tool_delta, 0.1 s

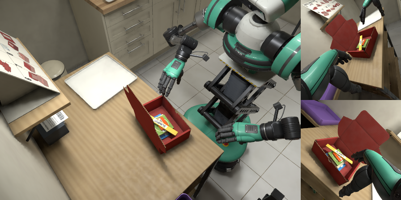R 84 808 676, -13 97 -18, -57 -23 -79, 96, tips 15 -12 123, 21 106 124, 4 106 125, -12 107 121, -28 103 103. L 295 793 401, -24 97 6, 94 25 -25, 83, tips 15 2 124, 21 -96 126, 4 -95 126, -12 -96 121, -28 -97 106. Base. Camera 1785, -2 80 60, 100 3 0

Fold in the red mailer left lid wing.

R498499499500500500500t500500500i500500500m500500500r500500500l500501500 L502499499500500500501t500500500i500501500r500500500l500500500 B507531470
